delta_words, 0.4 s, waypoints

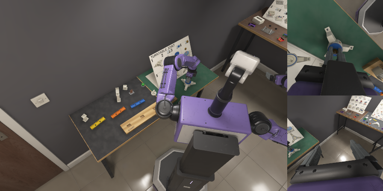R 799 828 764, 20 50 84, 97 -19 -11, 94. L 372 1183 1022, 0 100 0, -43 0 -90, 17. Base. Camera 1233, 0 81 59, 100 0 0

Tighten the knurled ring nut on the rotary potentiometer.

R left 1 L near 1 cw 54 close 4 B500500500
